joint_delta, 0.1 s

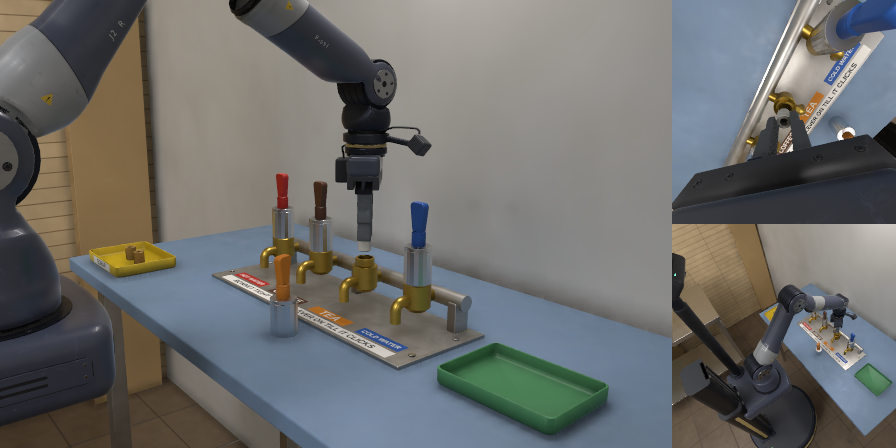R joints -1 49 72 0 60 -135, 587 7 128, -1 -1 -100, -70 -71 1, 19. Torso joints 531. Base. Camera -41 -728 360, 60 77 -22, 79 -61 0

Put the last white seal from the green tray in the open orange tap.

R501501501500497499495 B500500500
